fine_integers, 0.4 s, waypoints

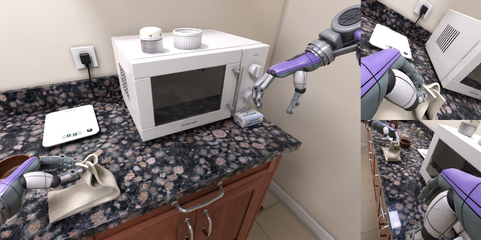R 446 -430 172, -15 23 -96, 64 77 9, 59, tips 15 9 124, 21 84 125, 4 84 126, -13 84 122. L 518 48 88, 12 -91 -41, -99 -13 0, 0, tips 16 -44 121, 20 -60 126, 4 -57 124, -13 -54 121. Camera 170 -37 410, 75 -35 -56, -42 -91 0
44601,-42990,17226,-9711,-27461,-2494,5933,1483,947,12444,2111,8396,12534,378,8363,12560,-1260,8390,12167,51752,4775,8778,16257,-14268,10574,0,1589,-4423,12130,1977,-6042,12553,391,-5738,12416,-1278,-5386,12139

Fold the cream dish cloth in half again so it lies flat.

44590,-43006,17219,-9774,-27375,-2500,5944,1491,1041,12445,2107,8322,12534,377,8350,12557,-1263,8376,12166,51690,6404,7561,15887,-13667,11056,0,1818,-6250,11262,2009,-4311,11890,407,-5255,12219,-1279,-5471,12142
